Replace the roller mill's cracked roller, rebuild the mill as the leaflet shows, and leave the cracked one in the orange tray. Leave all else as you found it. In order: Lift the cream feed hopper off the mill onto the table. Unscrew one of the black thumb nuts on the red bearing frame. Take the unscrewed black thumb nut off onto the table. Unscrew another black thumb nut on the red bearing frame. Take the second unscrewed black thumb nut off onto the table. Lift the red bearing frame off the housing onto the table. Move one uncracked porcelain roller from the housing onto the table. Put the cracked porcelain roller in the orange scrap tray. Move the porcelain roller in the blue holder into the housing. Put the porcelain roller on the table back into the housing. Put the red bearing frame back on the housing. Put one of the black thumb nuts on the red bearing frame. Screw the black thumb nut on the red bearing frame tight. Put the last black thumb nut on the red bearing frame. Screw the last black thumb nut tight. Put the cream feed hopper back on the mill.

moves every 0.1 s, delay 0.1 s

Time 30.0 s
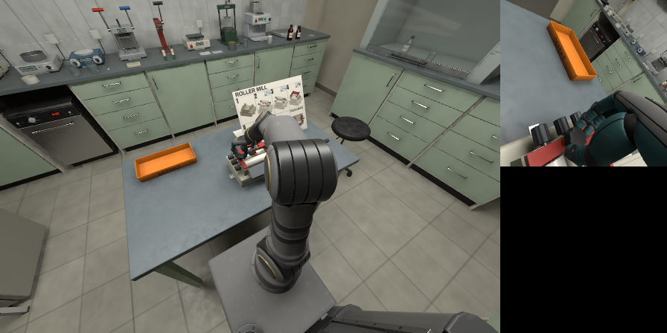C550 R489623369500600503411499546020t512523604i517557605m504556604e518549285 E471550

R498500502500437501500
R499500502499432501500
R499500501499429501500
R499501501498427501500t500512497i500492498m500498499
R499501501498428501500t500510497i500493498
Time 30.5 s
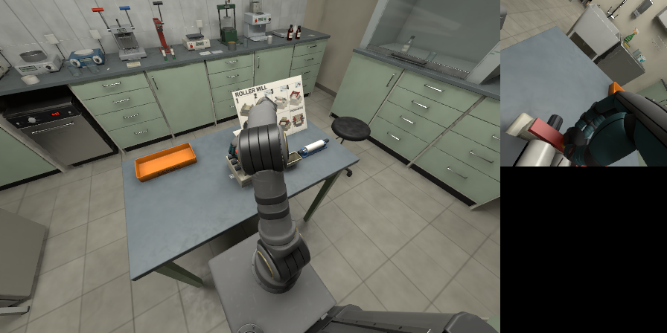C550 R489623367498600502409499458020t513523604i517556605m504555604e507557305 E471550

R499501501498440500500t500504499i500497500m500499500
R499500501499459500500t500499500i499500500m500501500
R499500500499495500500t500499500i500501500
R499500500499530500500t499498500i500501500m500502500
R500500500499556500500t499498500i500502500m500503500
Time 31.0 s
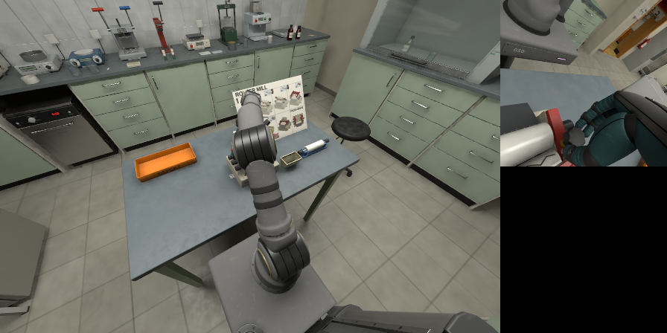C550 R490623366497600500447498415023t514521604i517558605m503556604e504566316 E471550

R500499500500568501500t499495500i500505500m500505500
R500499500500571501500t500493500i500506500m500506501
R500498500500571501500t500495500i500504500m500505501
R500499500500568501500t500497500i500502500
R501499500500564501500m500502500
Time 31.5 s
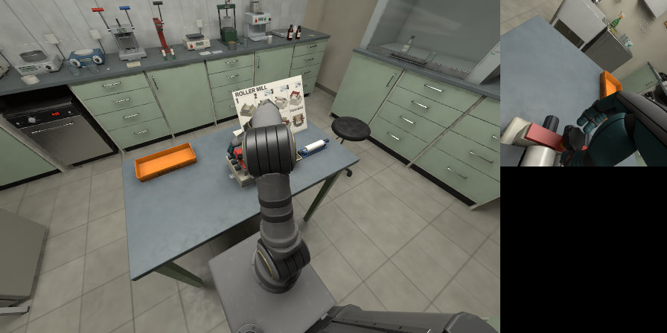C550 R488623368498600502400498493036t513515604i517564605m503563605e510555302 E471550

R501500500500559501500
R501500500500554500500
R501500500500551500500
R501500501500549500500
R500499501501547500500
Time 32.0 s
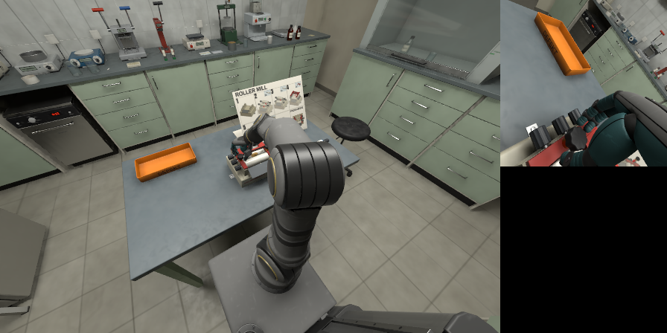C550 R489624369500600502426499567037t513514604i517564605m503565605e519548283 E471550

R499499502501544500500
R499498502502542501500
R499498502501542501500
R499499502501543500500
R500499502501548500500
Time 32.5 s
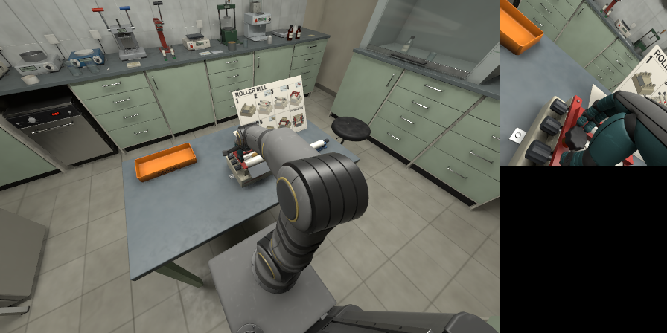C550 R490623370501600502478499598037t513514604i517564605m503565605e522548276 E471550

R500499503501554500500
R501498503502562500500
R501498503502568499500
R500499502501571499500
R500499501501573499500
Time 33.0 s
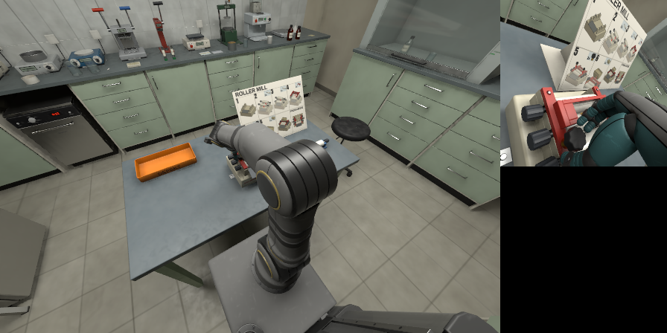C550 R492623371502600500556498583037t513514604i517564605m503565605e516548282 E471550

R500500500500573499500
R500501499499574499500
R500501499499573499500
R500501500499570500500t500503500i500498500m500498500
R499500500499556500500t500508500i500492500m500492500
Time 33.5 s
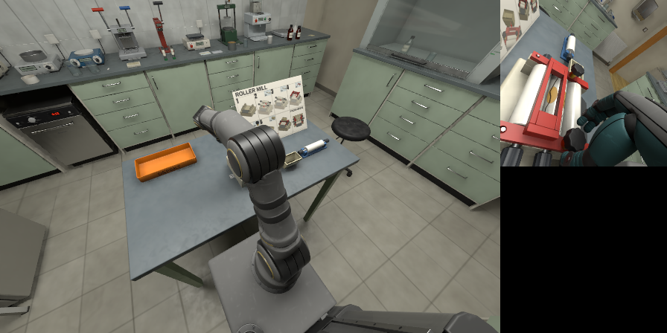C550 R493623369502600498600498494037t513514604i517564605m503565605e504556301 E471550

R499500500499538500500t500504500i500496500m500496500
R500500500499520500500t500505500i500497500m500499500
R500500500500509500500t499500500m500498500
Rt500503500m500495500
Rt500504500m500495500
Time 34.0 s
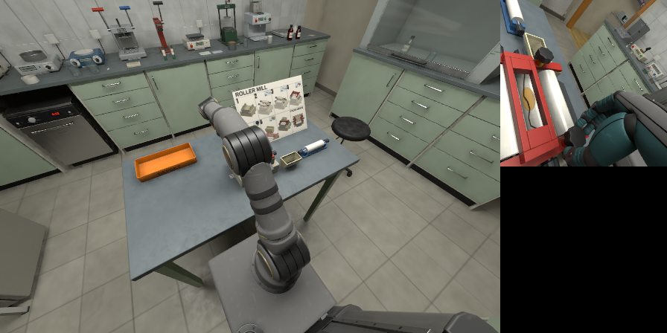C550 R493623368501600497588498452026t513520604i517559605m503559605e500563310 E471550

Rm500495500
Rt500504500m500501500
R501500500500488500500t500502499i500497499m500499499
R501500501500466500500t500507498i500494499m500497499
R501499501500445500500t501511497i500492498m500495498
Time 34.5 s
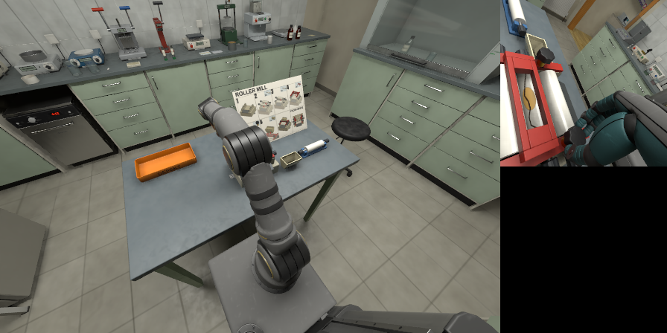C550 R493623368501600497590498457022t513522604i517559605m503557605e500563310 E471550

R500499501500433500500t500508498i500495499m500497499
R500499500500428500500t500508498m500497499
R501499500500427499500t500510498i500495499m501496499
R500499500500427499500t501511497i500494499
R500500501500427500500t501513497i500493499
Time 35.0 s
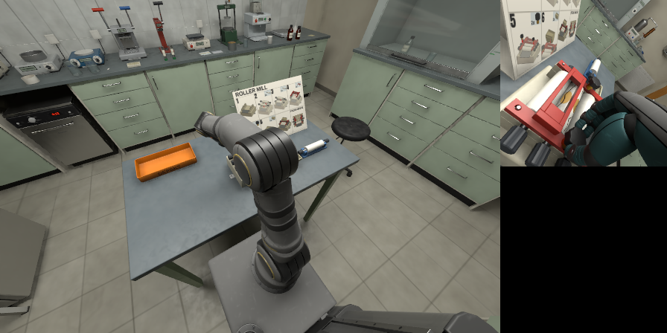C550 R493623370503600499588498548021t513523604i518557605m503555605e507552295 E471550

R500500501500429500500
R500500501500432500500t501513496
R500500501501438500500m500496499
R500500501501445501500
R500500501501451501500
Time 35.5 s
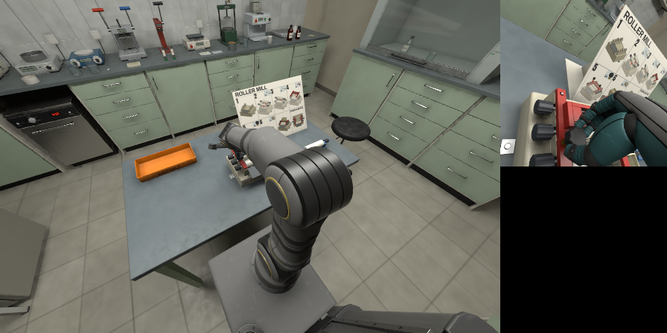C550 R490623371503600501510499599020t513523604i518557605m503556605e519548279 E471550

R500500501501455500500
R500501502500457500500
R500501502500457500500
R500501501500456500500
R500500501501453501500
